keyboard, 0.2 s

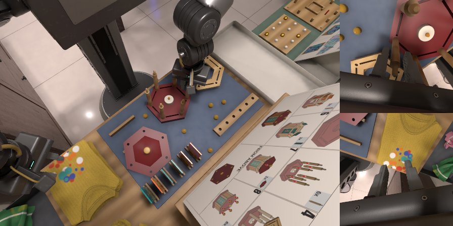R -294 462 38, 0 100 0, -23 0 -97, 31. L 61 583 328, 0 100 0, -95 0 31, 28. Base. Camera 703, -1 93 36, 100 1 0

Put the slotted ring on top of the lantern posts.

L> r22
